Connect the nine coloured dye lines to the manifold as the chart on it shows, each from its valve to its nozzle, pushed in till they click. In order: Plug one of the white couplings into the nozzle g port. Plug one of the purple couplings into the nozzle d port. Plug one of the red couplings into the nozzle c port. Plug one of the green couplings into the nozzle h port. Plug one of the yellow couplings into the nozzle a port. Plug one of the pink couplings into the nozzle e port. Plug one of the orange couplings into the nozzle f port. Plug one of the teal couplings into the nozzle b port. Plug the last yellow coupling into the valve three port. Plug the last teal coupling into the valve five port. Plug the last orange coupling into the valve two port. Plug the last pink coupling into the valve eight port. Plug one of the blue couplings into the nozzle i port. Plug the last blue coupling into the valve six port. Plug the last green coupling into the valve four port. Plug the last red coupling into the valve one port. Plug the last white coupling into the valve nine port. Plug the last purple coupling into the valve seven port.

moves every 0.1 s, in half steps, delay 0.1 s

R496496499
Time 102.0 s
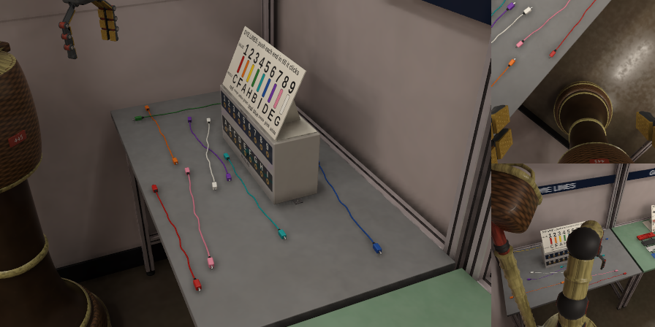C532 R405611560501600499459500409132e322480583

B501500503
R497498499 B504502511
B509503522
B514505534
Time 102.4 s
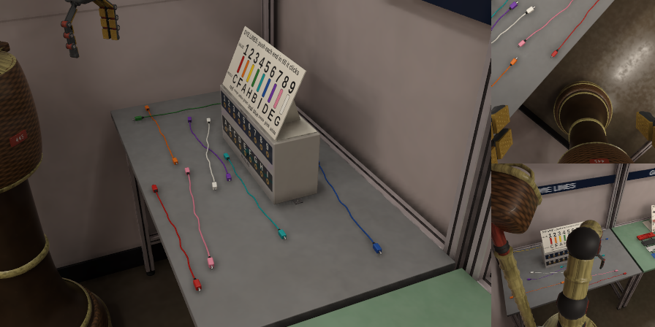C532 R406611563501600500461500408132e323480583

B518507545
B521508554
R496496501 B524509562
B527511569
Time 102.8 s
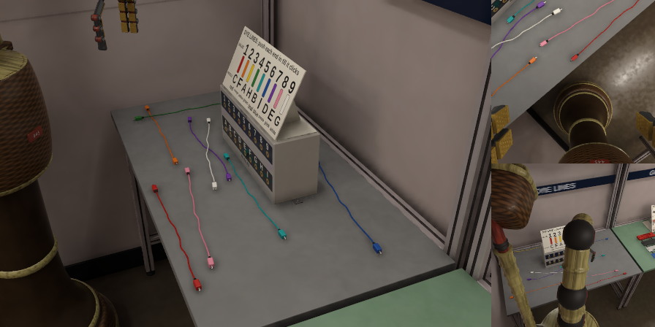C532 R418611579500600500474500403132e332480587

B529512575
B530513579
B531513581
B531513580
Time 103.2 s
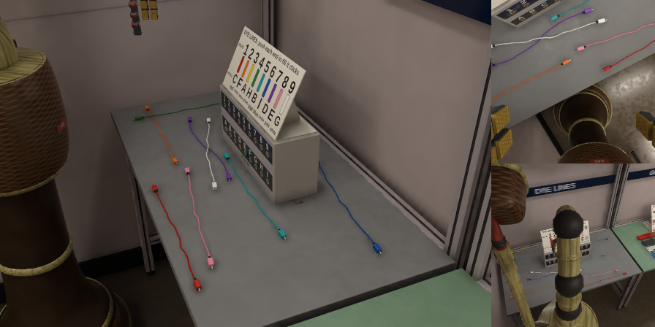C532 R431611608501600500496500400132e345480596

B530513579
B529512576
B528511571
B525510565
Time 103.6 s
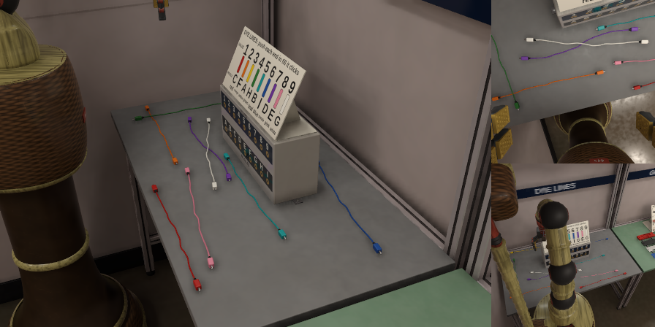C532 R438611640501600499519499402132e356480609

B522509557
B519507547
B515506537
B510504526
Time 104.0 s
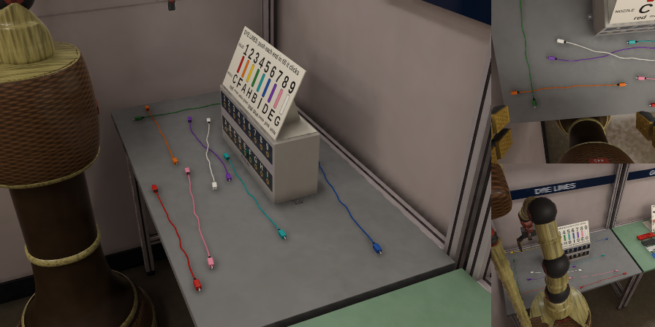C532 R438611663501600500534499406132e363480620

B505502515
hold
hold
hold
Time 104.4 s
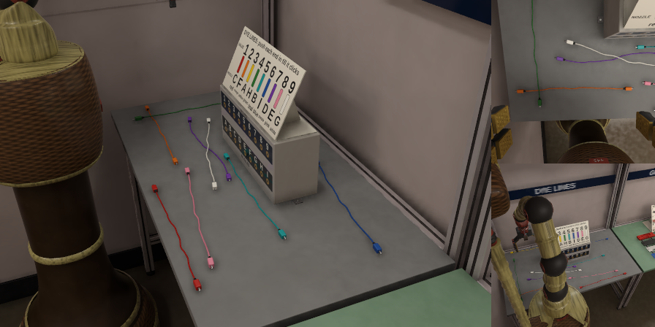C532 R437611668501600500538500408132e364480623

hold
hold
hold
hold
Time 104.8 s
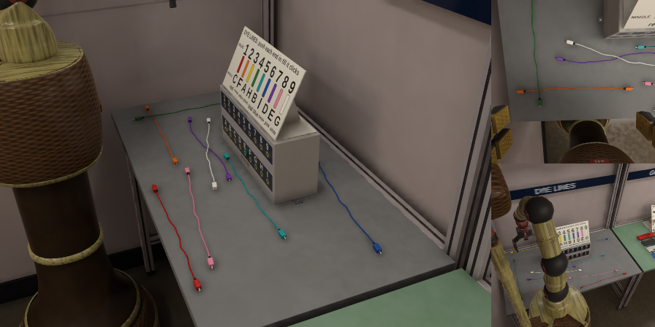C532 R437611668501600500538500407132e365480624

hold
hold
R499500496
R499508498e508514506
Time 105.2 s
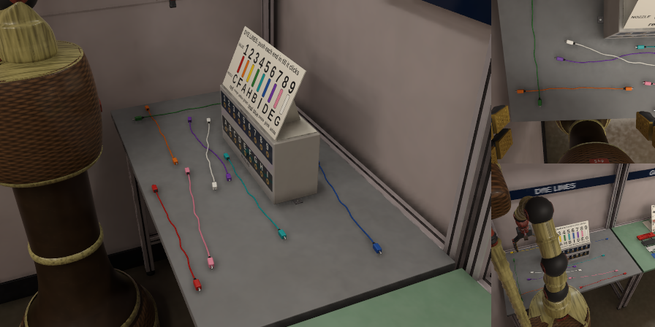C532 R437611668501600500538500407132e364480624

R499518498e506524504
R499526496e505532502
R499530496e505536502
R499538496e506542504
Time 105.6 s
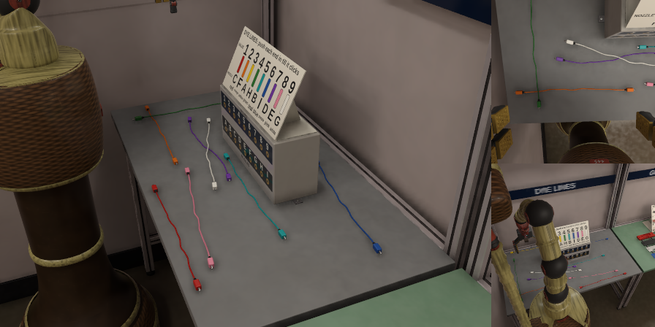C532 R437616668501600500538500407132e365484624

R497544497e508546506
R499552496e511548507
R499548496e511548507
R499542496e508546504
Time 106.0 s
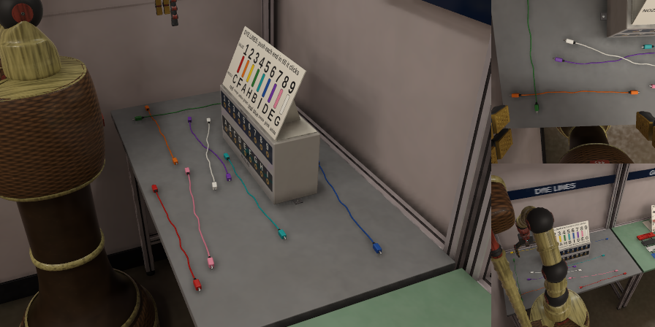C532 R437627668501600500538500407132e365493624

R499536496e503544503
R497538497e505544502
R497540497e508544504
R499538496e508544504
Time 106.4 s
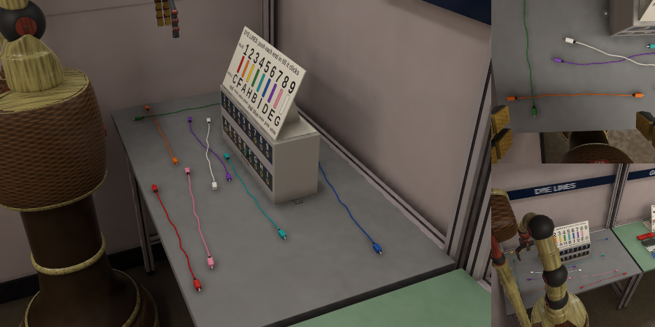C532 R437636668501600500538500407132e365503624

R499540496e508544504
R499538496e506544504
R499538496e506544504
R499538498e506544504
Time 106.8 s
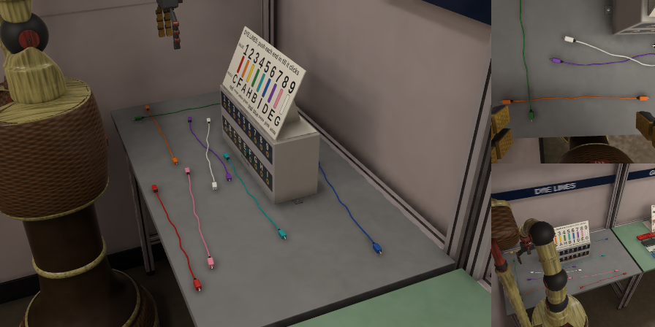C532 R437645668501600500538500407132e366511624

R499538498e506544504
R497538497e505544502
R499540496e506544504
R499538496e506544504
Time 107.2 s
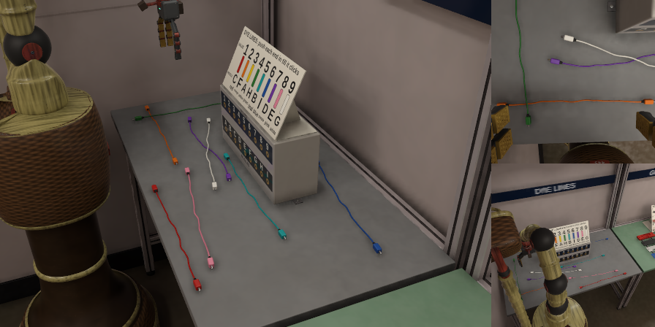C532 R437654668501600500538500407132e365520624

R499536496e505542502
R499534498e505542502
R499538498e506542504
R499540496e508544504
